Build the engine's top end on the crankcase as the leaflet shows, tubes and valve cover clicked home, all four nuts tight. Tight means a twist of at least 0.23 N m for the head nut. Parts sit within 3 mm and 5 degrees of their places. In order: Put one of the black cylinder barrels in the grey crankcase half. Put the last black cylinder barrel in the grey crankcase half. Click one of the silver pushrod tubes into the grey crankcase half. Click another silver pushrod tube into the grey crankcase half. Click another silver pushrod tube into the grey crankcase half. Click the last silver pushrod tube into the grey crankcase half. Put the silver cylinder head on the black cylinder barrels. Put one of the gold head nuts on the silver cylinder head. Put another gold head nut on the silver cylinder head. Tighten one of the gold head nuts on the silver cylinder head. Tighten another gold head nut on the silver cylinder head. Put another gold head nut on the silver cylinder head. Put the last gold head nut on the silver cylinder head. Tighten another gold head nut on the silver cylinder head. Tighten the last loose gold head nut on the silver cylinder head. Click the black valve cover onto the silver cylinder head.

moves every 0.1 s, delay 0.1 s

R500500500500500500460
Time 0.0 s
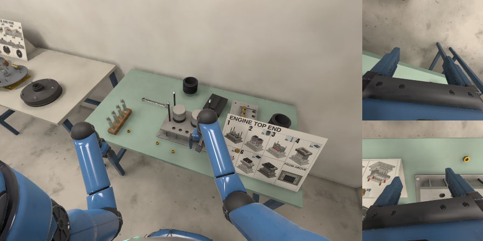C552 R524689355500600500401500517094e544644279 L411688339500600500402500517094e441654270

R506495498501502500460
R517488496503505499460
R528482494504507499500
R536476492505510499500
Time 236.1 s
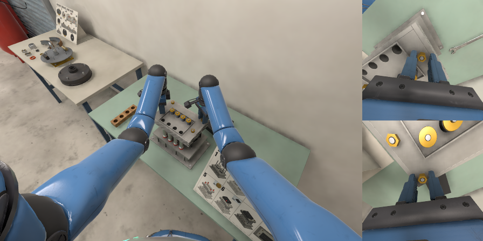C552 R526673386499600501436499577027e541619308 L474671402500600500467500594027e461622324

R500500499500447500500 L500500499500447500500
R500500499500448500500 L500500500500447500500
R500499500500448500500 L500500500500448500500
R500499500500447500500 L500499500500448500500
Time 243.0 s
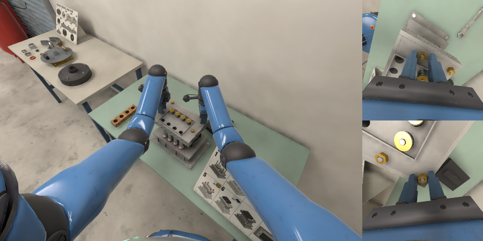C552 R526673387500600501478499598027e541619308 L474671402500600500514500599027e461622324

R500499500500450500500 L500499500500450500500
R500499499500450500500 L500499499500450500500
R500500499500450500500 L500499499500450500500
R500500500500450500500 L500500499500450500500
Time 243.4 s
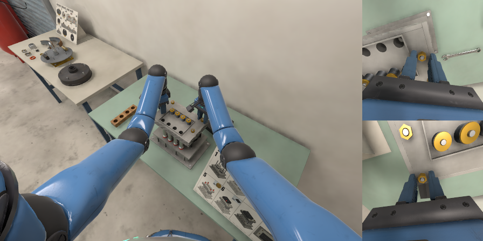C552 R526673386500600501417499556027e541619308 L474671401500600500442500582027e461622323

R500499500500451500500 L500500500500450500500
R500499500500451500500 L500500500500451500500
R500500500500450500500 L500499500500451500500
R500500500500450500500 L500499500500450500500
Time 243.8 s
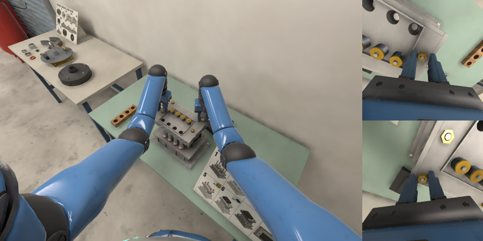C552 R527673386499600500401499483027e541619308 L475671402499600500402500519027e461622324

R500499499500451500500 L500500499500450500500
R500499499500451500500 L500501499500451500500
R500500499500450499500 L500501500500451500500
R500500500500450499500 L500501500501450500500
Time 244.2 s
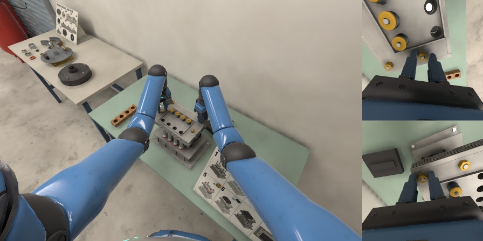C552 R527673386499600500433499426027e541619308 L475672402500600499411499455027e461622324

R500500500500454500473 L500501500501454500473
R500500500500471500500 L500501499500471499500
hold
L500499500500499500500
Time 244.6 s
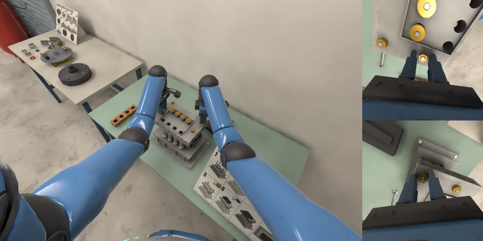C552 R527673387500600499490500400025e541619308 L475672402500600500456500410024e460622324

L500499500
R500499500
R500499500500504500500 L500499500500504500500
R500499500500521500500 L500499500500521500500
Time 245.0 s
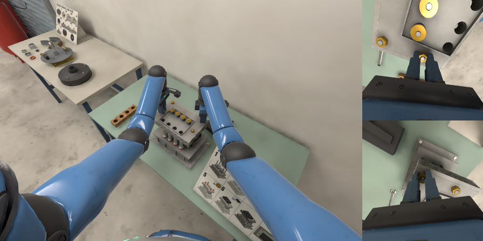C552 R527673387500600499489499401016e541619308 L475672402500600500455500411016e461622324

R500499500500540500500 L500499500500540500500
R501499500500549500500 L500499500500549500500
R501499500500550500500 L500499500500550500500
R501499500500550500500 L500499500500550500500
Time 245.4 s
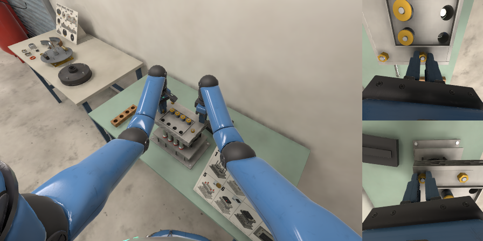C552 R527674386500600499435499424016e541619308 L475672402500600500412500452016e461622324

R501499500500550500500 L500499500500550500500
R500499500500550500500 L500499500500550500500
R500499500500550500500 L499499500500550500500
R500499500500550500500 L499499500500550500500
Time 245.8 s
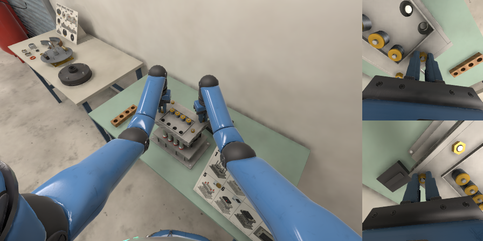C552 R527674386499600500401499490016e541619308 L475672402500600500403500526016e461622324

R500499500500550500500 L499499500500550500500
R500499500500550500500 L499499500500550500500
R501499500500551500500 L499499500500550500500
R501499500500551500500 L499499500500550500500
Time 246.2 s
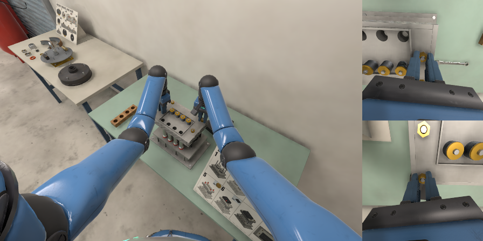C552 R526674386499600500421499562016e541619308 L474672401500600500449500586016e461622324

R500499500500549500500 L499499500500549500500
R500499500500540500500 L499499500500541500500
R500499500500531500500 L499499500500531500500
R500499500500524500500 L499499500500524500500
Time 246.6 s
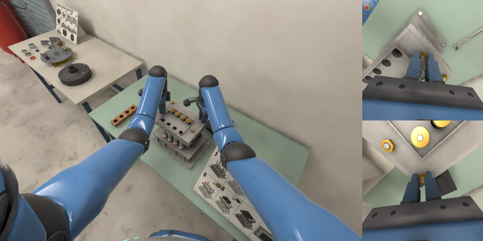C552 R526674387499600500477499597016e541619308 L474672402500600500513500599016e461622324

R500499500500519500500 L499499501500519500500
R500499500500511499500 L499499501500511500500
hold
R500499500500501500500
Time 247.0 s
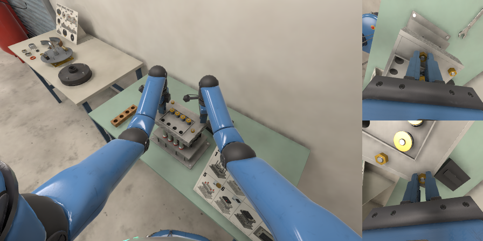C552 R526674387500600501499499600016e541619308 L474672402500600500535500594016e461622324

hold
R500499500500502500500 L499499501501502500500
R500499500500508500500 L499499501501508500500
R500499500500514500500 L499499501501514500500
R500499500500511500500 L499499501500511500500
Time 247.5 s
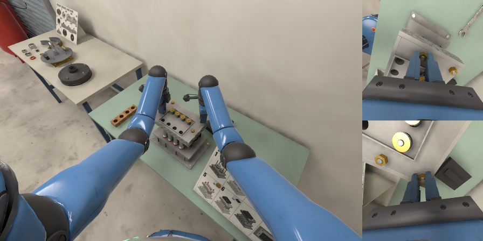C552 R526674387500600500506499600016e541619308 L474672402500600500542500591016e461622324

L499499501500505500500
hold
hold
R500499500500501500515 L499499501501501500515
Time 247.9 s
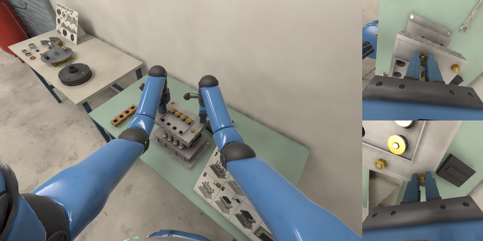C552 R526674387500600500512500599016e541619308 L474672402500600500547500588016e461622324

R500499500500501500511 L499499501501501500511
hold
hold
hold
hold
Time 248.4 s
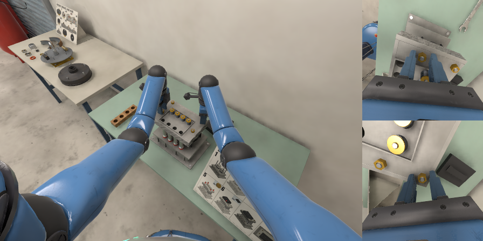C552 R526673387500600500512499599027e541619308 L474672402500600500548500588027e461622324

hold
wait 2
R501487499 L501488499
R505477498500499500525 L500477497500498500513
R521487492500496500500 L496476492503490500500
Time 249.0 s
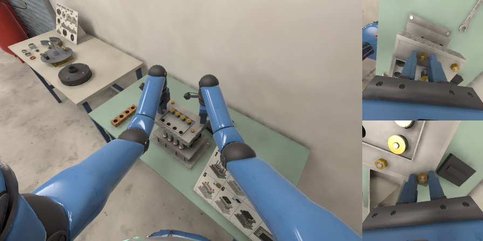C552 R526671387500600500513500599027e541619308 L474670402500600500548500588027e461622323

R537505484500493500500 L492481485507481499500
R545515481500491500500 L490485479510473498500
R547518480500491500500 L488487476511468497500
R546518481500491500500 L487488476511467495500
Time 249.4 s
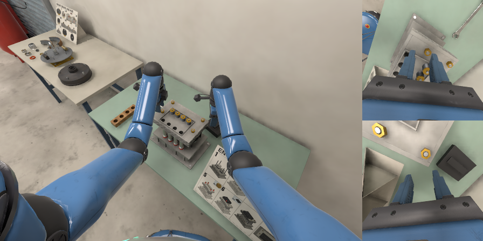C552 R543672380500600501501499600052e551629301 L471661395500599513517488598040e458634312

R545518482500491500500 L486489476511468493500
R545518483499491499500 L486490476511468491500
R545518482499492499500 L486490477511468490500
R545518482500492500500 L486489476511468489500
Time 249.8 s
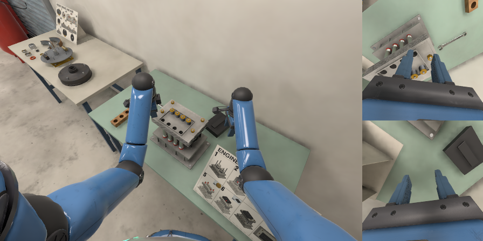C552 R563680373500600500488500599052e559636293 L465656384501595530467472590040e454644298

R546519481500491500500 L486488475511469488500
R546519481500491500500 L487487476510470487500
R546518481500491500500 L487487476510471485500
R546518481500491499500 L487488476511472483500
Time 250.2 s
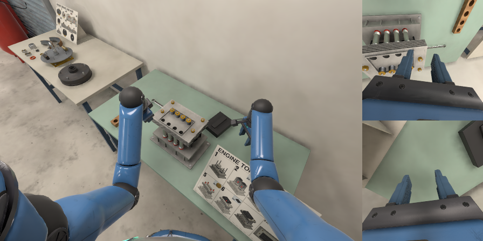C552 R583689364499600500474499597052e567640287 L459650373501589546425470559040e451651284

R545517482500492499500 L487488476511472483500
R544517483500492500500 L487488477510474482500
R542516484500492500500 L488488478510477482500
R534513487500494499500 L491490482508482486500
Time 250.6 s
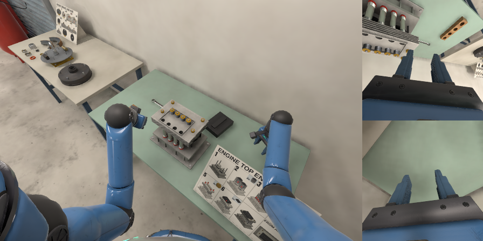C552 R603697356499600500462499592052e575641283 L454645363502579561403488519040e449655269

R524509490500496499500 L494493488505487490500
R512505495 L497497495503493494500
R503501499500499500500
L499501500
